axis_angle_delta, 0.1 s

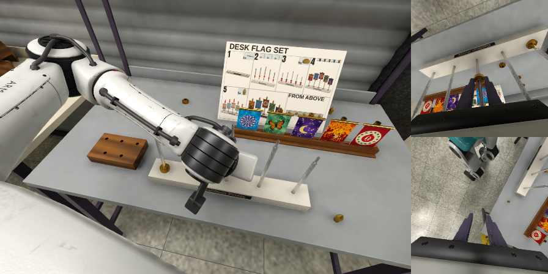R 300 -361 338, 0 1 -100, 87 50 0, 38. L 432 101 141, 58 3 -82, -5 100 0, 29. Base. Head 25 48. Camera 141 33 559, 61 28 -74, 42 -91 0

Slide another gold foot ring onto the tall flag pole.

right position: 0.0 0.0 0.0
left position: 0.0 0.0 -0.6; gripper: 0.0
base: 0.0 0.0 0.0
head: -0.1 -0.1
